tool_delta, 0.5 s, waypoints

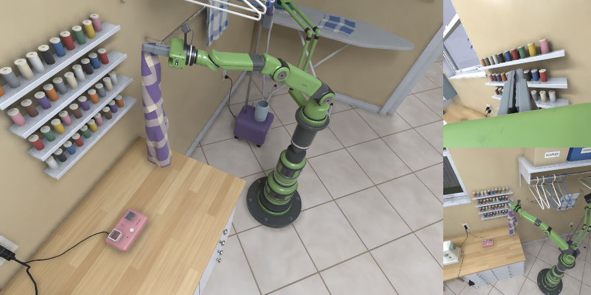R -222 477 774, -98 -19 -4, -5 4 100, 2. Camera 1866, 5 78 62, 100 -6 0

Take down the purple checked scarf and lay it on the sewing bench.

R359395397464519554498
